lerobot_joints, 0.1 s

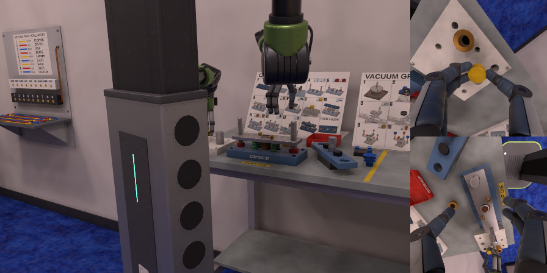R joints -47 6 100 -26 -76 -139, 435 87 182, -1 -1 -100, -100 -9 1, 85, tips 0 -52 145, 12 51 147, -12 50 147. L joints 27 -13 100 -25 -55 -140, 376 417 64, -1 0 -100, 51 86 0, 22, tips 0 19 145, 12 -19 146, -12 -21 146. Torso joints 835. Base. Camera -558 -728 387, 61 76 -23, 77 -63 -5
{"right_j1.pos": -46.7, "right_j2.pos": 5.8, "right_j3.pos": 100.4, "right_j4.pos": -25.9, "right_j5.pos": -75.9, "right_j6.pos": -139.3, "right_grip.pos": 67, "right_thumb_x.pos": 0.0, "right_thumb_y.pos": -51.6, "right_thumb_z.pos": 144.9, "right_index_x.pos": 11.5, "right_index_y.pos": 50.6, "right_index_z.pos": 146.7, "right_middle_x.pos": -11.5, "right_middle_y.pos": 50.3, "right_middle_z.pos": 146.8, "left_j1.pos": 27.5, "left_j2.pos": -13.0, "left_j3.pos": 100.3, "left_j4.pos": -24.6, "left_j5.pos": -54.5, "left_j6.pos": -140.0, "left_grip.pos": 18, "left_thumb_x.pos": 0.0, "left_thumb_y.pos": 19.4, "left_thumb_z.pos": 144.5, "left_index_x.pos": 11.5, "left_index_y.pos": -19.4, "left_index_z.pos": 146.2, "left_middle_x.pos": -11.5, "left_middle_y.pos": -20.7, "left_middle_z.pos": 146.4, "t1.pos": 834.5, "forward.pos": 0.0, "left.pos": 0.0, "turn_left.pos": 0.0}

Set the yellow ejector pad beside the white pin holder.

{"right_j1.pos": -50.4, "right_j2.pos": 7.0, "right_j3.pos": 97.7, "right_j4.pos": -23.0, "right_j5.pos": -71.9, "right_j6.pos": -143.8, "right_grip.pos": 68, "right_thumb_x.pos": 0.0, "right_thumb_y.pos": -51.8, "right_thumb_z.pos": 144.9, "right_index_x.pos": 11.5, "right_index_y.pos": 50.2, "right_index_z.pos": 146.7, "right_middle_x.pos": -11.5, "right_middle_y.pos": 50.5, "right_middle_z.pos": 147.1, "left_j1.pos": 27.4, "left_j2.pos": -12.7, "left_j3.pos": 97.4, "left_j4.pos": -25.5, "left_j5.pos": -52.1, "left_j6.pos": -138.5, "left_grip.pos": 6, "left_thumb_x.pos": 0.0, "left_thumb_y.pos": 11.5, "left_thumb_z.pos": 142.5, "left_index_x.pos": 11.5, "left_index_y.pos": -12.4, "left_index_z.pos": 144.2, "left_middle_x.pos": -11.5, "left_middle_y.pos": -11.7, "left_middle_z.pos": 143.4, "t1.pos": 834.5, "forward.pos": -0.2, "left.pos": -0.1, "turn_left.pos": 0.0}
